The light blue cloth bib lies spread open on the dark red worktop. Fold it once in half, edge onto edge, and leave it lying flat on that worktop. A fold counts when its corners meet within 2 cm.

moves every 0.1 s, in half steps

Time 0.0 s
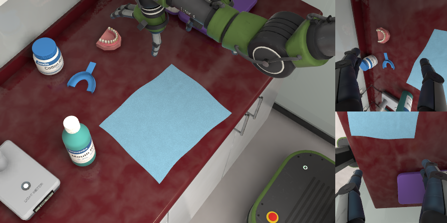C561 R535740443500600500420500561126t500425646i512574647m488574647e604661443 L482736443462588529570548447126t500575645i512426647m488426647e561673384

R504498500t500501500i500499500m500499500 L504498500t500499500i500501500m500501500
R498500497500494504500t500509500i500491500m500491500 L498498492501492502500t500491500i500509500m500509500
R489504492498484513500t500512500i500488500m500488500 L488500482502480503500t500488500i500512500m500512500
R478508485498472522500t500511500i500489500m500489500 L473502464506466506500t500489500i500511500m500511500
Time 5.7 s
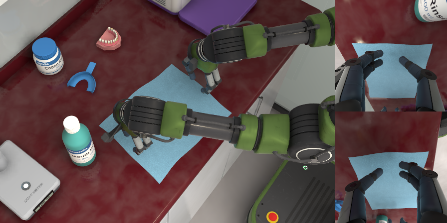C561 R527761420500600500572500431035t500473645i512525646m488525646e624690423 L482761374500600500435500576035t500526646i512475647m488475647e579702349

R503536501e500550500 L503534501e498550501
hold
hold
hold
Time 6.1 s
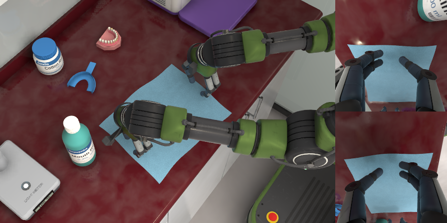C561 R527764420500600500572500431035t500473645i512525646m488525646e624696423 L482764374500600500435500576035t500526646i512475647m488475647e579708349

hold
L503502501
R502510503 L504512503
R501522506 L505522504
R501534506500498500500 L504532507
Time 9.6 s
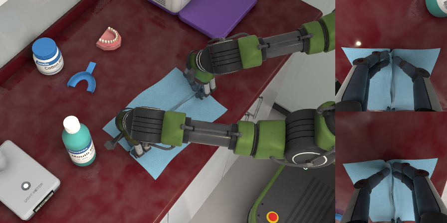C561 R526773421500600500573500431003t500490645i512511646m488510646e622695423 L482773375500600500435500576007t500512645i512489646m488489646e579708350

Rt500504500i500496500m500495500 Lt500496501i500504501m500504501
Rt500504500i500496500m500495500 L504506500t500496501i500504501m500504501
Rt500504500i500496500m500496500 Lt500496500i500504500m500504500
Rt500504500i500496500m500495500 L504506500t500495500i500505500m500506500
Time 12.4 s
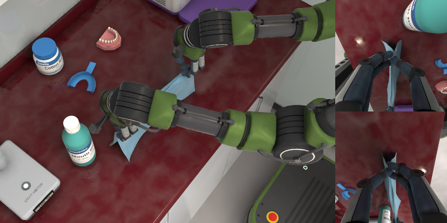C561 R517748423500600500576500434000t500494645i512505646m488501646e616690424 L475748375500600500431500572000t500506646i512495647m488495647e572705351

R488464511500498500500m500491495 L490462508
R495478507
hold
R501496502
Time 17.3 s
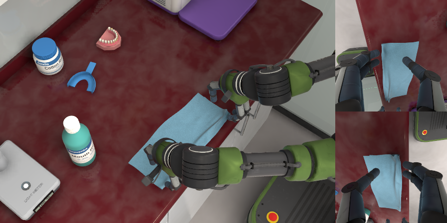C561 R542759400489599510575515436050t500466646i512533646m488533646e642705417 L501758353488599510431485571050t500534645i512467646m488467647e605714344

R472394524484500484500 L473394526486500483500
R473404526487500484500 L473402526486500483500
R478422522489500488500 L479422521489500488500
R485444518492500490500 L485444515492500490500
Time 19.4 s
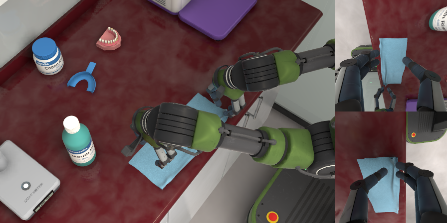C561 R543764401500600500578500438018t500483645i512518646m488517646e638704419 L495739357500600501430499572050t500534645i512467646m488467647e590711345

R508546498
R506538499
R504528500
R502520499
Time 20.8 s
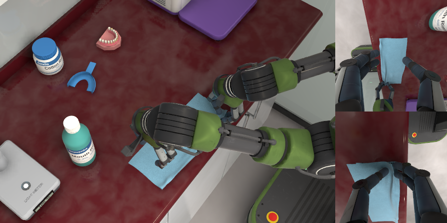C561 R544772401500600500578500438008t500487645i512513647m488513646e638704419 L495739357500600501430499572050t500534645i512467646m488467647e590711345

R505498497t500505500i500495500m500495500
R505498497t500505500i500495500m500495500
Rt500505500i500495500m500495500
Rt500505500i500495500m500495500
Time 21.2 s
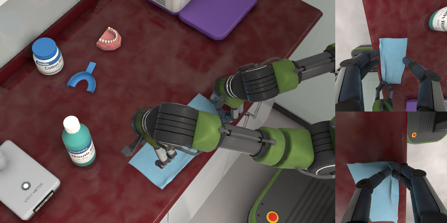C561 R544772400500600500578500438000t500493646i512507647m488507647e639704419 L495739357500600501430499572050t500534645i512467646m488467647e590711345

R504498500t500505500i500495500m500495500
Rt500505499i500494499m500494499
Rt500506497i500495498m500495498
Rt500512494i500490495m500490495
Rt500517491i500487493m500486493
Rt500518491
Ri500487494
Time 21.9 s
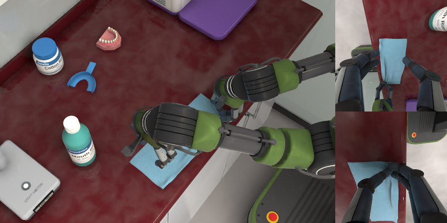C561 R544772400500600500578500438000t500494646i512505647m488505647e639704419 L495739357500600501430499572050t500534645i512467646m488467647e590711345

hold
hold
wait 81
R503494498502500503500
R505488497505500509500
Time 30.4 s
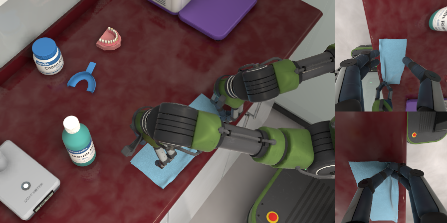C561 R544771400499600500578501438000t500495646i512505647m488505647e639704419 L495739357500600501430499572050t500534645i512467646m488467647e590711345

R509482495510500513500
R510482494513500516500
R513486490514500517500
R512492489514500517500
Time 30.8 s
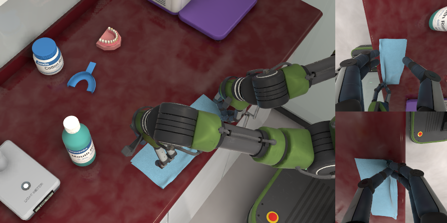C561 R545769399491599507578511438000t500495646i512505647m488505647e643706418 L495739357500600501430499572050t500534645i512467646m488467647e590711345

R513500490511500517500
R511504491510500513500
hold
hold
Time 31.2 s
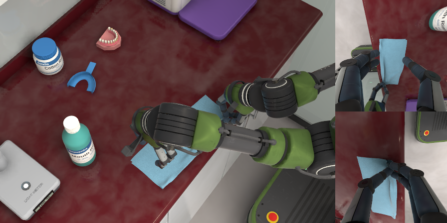C561 R546769398484598512577520439000t500495646i512505647m488505647e646707418 L495739357500600501430499572050t500534645i512467646m488467647e589711345

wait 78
Rt500516492
hold
hold
hold
hold
hold
R505500497503500505500
R509500495509500511500
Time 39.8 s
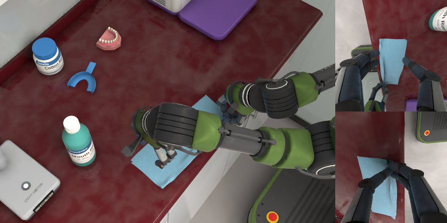C561 R546769398484598512577520439000t500495646i512505647m488505647e646707418 L495739357500600501430499572050t500534645i512467646m488467647e589711345

R510500494510500515500
R509500495511500517500
R506500494510500513500
R505500497
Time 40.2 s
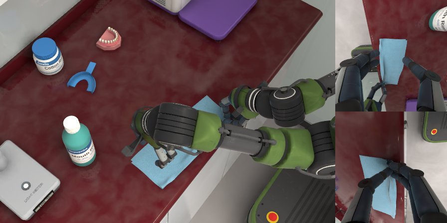C561 R547770397476595518575530440000t500495646i512505647m488505647e649708417 L495739357500600501430499572050t500534645i512467646m488467647e589711345

hold
hold
hold
hold
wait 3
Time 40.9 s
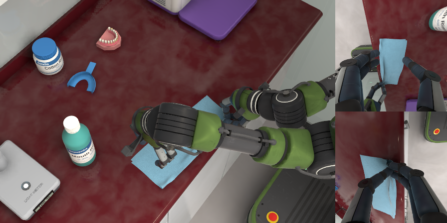C561 R547770397475595519574532441000t500495646i512505647m488505647e649708417 L495739357500600501430499572050t500534645i512467646m488467647e589711345

Rt500514493i500489495m500489495
Rt500503496i500498497m500498497
Rt500490499i500510499m500510499
Rt500484500i500514500m500514500
Rt500483501i500516501m500516501
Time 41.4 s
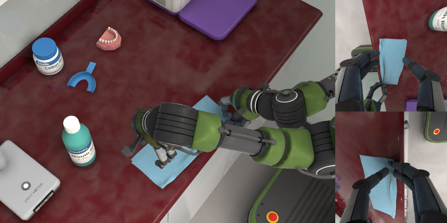C561 R547770397475595519574532441013t500484645i512514646m488514646e649708417 L495739357500600501430499572050t500534645i512467646m488467647e589711345

Rt500491501i500509501m500509501
Rt500497500m500504500
hold
R503498498
R507498496
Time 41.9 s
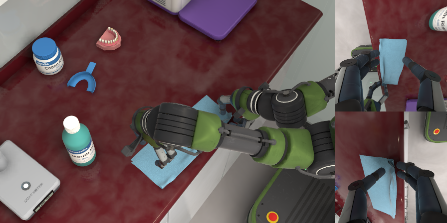C561 R548770397475595519574532441025t500478646i512520647m488520647e649708417 L495739357500600501430499572050t500534645i512467646m488467647e589711345

R509496495499500498500
R512496493495500496500
R514496492494500494500
R516498491492500490500
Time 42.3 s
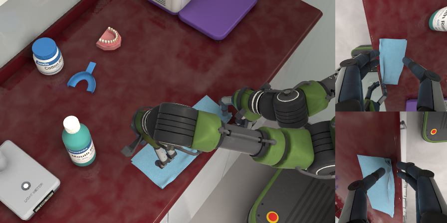C561 R549769396477596517575529440025t500478646i512520647m488520647e650708417 L495739357500600501430499572050t500534645i512467646m488467647e589711345

R517498490490500487500
R518496488490500485500
R518490488487500484500
R518482488486500483500
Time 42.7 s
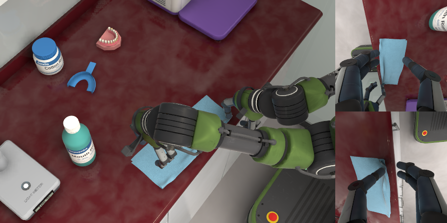C561 R552769394485598512577519439025t500478646i512520647m488520647e650708417 L495739357500600501430499572050t500534645i512467646m488467647e589711345

R516468491486500483500
R509448495485500481500
R498430505486500483500
R484412513488500482500
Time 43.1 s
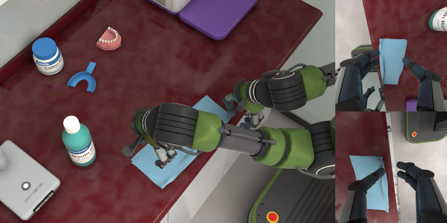C561 R553761393495600504578507438025t500478646i512520647m488520647e648708418 L495739357500600501430499572050t500534645i512467646m488467647e589711345

R471402525490500485500
R456400536
R448410543
R448430543
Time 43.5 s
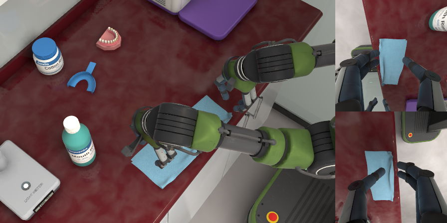C561 R546746398500600500578500438025t500478646i512520647m488520647e641705418 L495739357500600501430499572050t500534645i512467646m488467647e589711345

R459452534
R476474523
hold
hold
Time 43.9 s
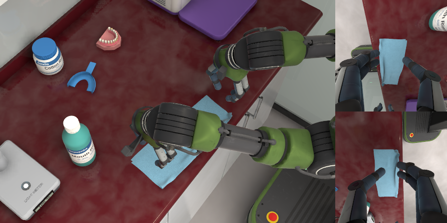C561 R541742402500600500578500438025t500478646i512520647m488520647e636703418 L495739357500600501430499572050t500534645i512467646m488467647e590711345

hold
hold
R503512501
R503530501
R504556503
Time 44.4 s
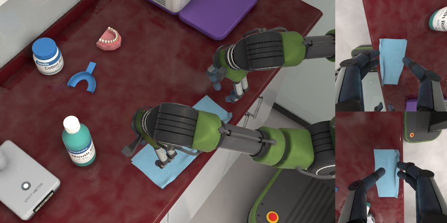C561 R541743402500600500578500438025t500478646i512520647m488520647e636703418 L495739357500600501430499572050t500534645i512467646m488467647e590711345

R505576502
R505588502
R507592501
R507584501
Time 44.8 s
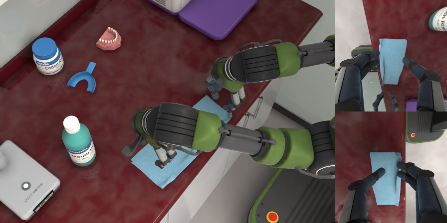C561 R541756402500600500578500438025t500478646i512520647m488520647e637703419 L495739357500600501430499572050t500534645i512467646m488467647e590711345

R506572499
R508558498
R507546496
R507536496
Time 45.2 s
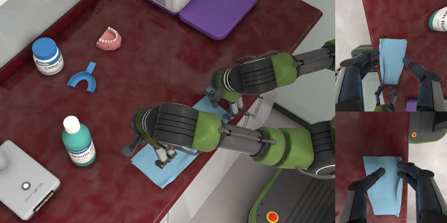C561 R542767402500600500578500438025t500478646i512520647m488520647e637704419 L495739357500600501430499572050t500534645i512467646m488467647e590711345

R507526496
R506520499
R506514499
hold
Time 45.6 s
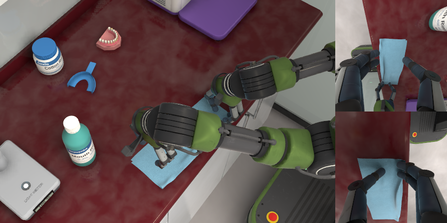C561 R543771401500600500578500438025t500478646i512520647m488520647e638704419 L495739357500600501430499572050t500534645i512467646m488467647e590711345

hold
hold
hold
R502494499
R503486501
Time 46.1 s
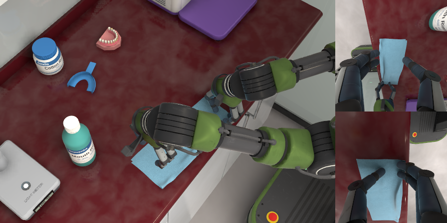C561 R543771401500600500578500438025t500478646i512520647m488520647e638704419 L495739357500600501430499572050t500534645i512467646m488467647e590711345

R501468502
R499452503
R497426506
R491406509
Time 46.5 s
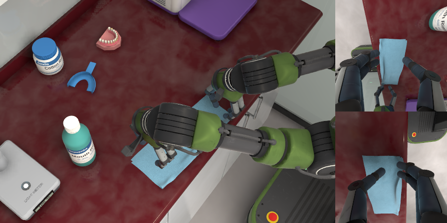C561 R542763402500600500578500438025t500478646i512520647m488520647e638704419 L495739357500600501430499572050t500534645i512467646m488467647e590711345

R487388514
R484382516
R484394516
R486414512
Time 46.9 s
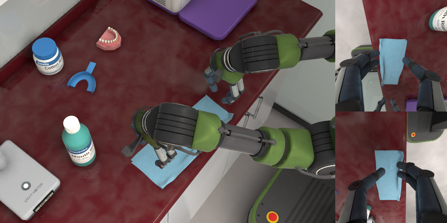C561 R539746404500600500578500438025t500478646i512520647m488520647e636703419 L495739357500600501430499572050t500534645i512467646m488467647e590711345

R491446509
hold
R501488502
hold
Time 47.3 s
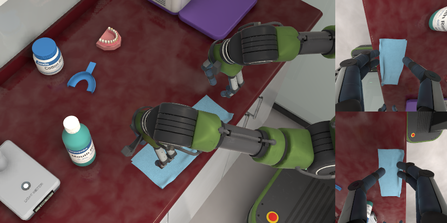C561 R538741405500600500578500438025t500478646i512520647m488520647e633702419 L495739357500600501430499572050t500534645i512467646m488467647e590711345

hold
R503498501
hold
hold
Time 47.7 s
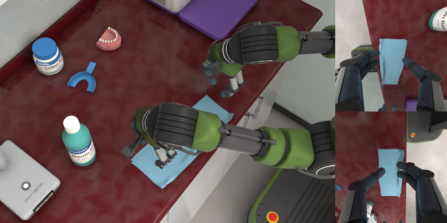C561 R538741405500600500578500438025t500478646i512520647m488520647e633701419 L495739357500600501430499572050t500534645i512467646m488467647e590711345

hold
hold
hold
hold
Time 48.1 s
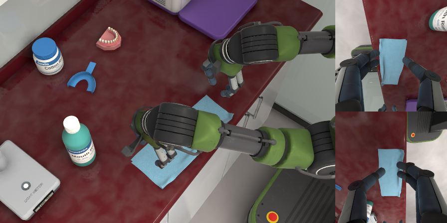C561 R538741405500600500578500438025t500478646i512520647m488520647e633701419 L495739357500600501430499572050t500534645i512467646m488467647e590711345

done
